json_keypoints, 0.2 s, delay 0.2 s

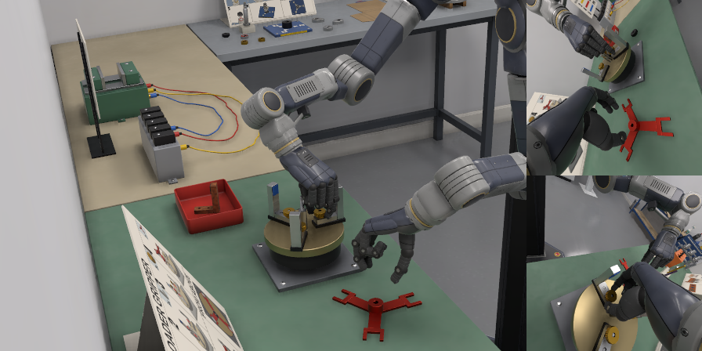R 458 109 959, 0 1 -100, -65 76 1, 13, tips 15 27 125, 15 66 126, 7 44 69, -10 41 62, -22 41 56. L 406 316 937, 26 9 -96, -58 81 -8, 46, tips 15 -16 124, 23 -77 125, 6 -77 125, -10 -41 66, -22 -39 59. Base. Camera 785 1346 1673, -15 -88 -44, -97 21 -8
{"right": {"points": [458.8, 108.0, 1079.1, 469.1, 96.0, 959.0, 447.4, 121.3, 959.2], "thumb": [14.6, 26.8, 124.6], "index": [15.1, 65.8, 125.6], "middle": [6.9, 44.4, 68.8], "ring": [-9.7, 41.3, 61.9], "little": [-21.7, 40.7, 55.8]}, "left": {"points": [375.3, 306.1, 1052.9, 387.2, 343.3, 934.7, 425.1, 289.5, 940.1], "thumb": [15.3, -16.1, 124.0], "index": [23.5, -77.1, 125.5], "middle": [5.9, -77.3, 125.5], "ring": [-10.3, -40.6, 65.9], "little": [-21.8, -39.3, 59.3]}, "base": [0.0, 0.0, 0.000]}

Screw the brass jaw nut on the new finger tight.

{"right": {"points": [458.9, 108.2, 1079.1, 467.3, 98.4, 959.0, 449.4, 119.3, 959.2], "thumb": [-2.0, 31.6, 124.6], "index": [31.2, 60.2, 125.5], "middle": [6.9, 44.4, 68.0], "ring": [-9.8, 41.2, 62.0], "little": [-21.4, 40.7, 55.9]}, "left": {"points": [375.3, 306.3, 1052.8, 387.2, 343.5, 934.6, 425.3, 289.7, 940.0], "thumb": [15.4, -16.4, 124.0], "index": [23.5, -76.7, 125.5], "ring": [-10.4, -40.6, 65.9], "little": [-21.6, -38.9, 59.4]}, "base": [-0.2, 0.0, 0.001]}
